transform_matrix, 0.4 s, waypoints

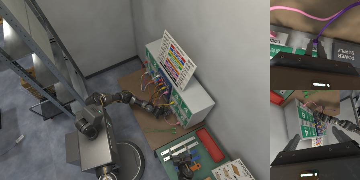R 540 -171 400, 18 80 -57, -98 22 0, 110. L 655 235 64, 66 12 -74, -17 99 0, 15. Base. Camera 308 -339 1643, 5 50 -86, 96 -26 -10
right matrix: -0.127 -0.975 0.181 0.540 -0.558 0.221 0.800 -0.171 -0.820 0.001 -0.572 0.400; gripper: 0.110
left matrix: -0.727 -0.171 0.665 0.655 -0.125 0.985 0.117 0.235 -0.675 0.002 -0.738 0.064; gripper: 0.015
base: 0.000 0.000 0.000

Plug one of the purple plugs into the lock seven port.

right matrix: -0.127 -0.975 0.181 0.540 -0.558 0.221 0.800 -0.171 -0.820 0.001 -0.573 0.399
left matrix: -0.723 -0.171 0.669 0.665 -0.130 0.985 0.112 0.237 -0.678 -0.006 -0.735 0.065; gripper: 0.000
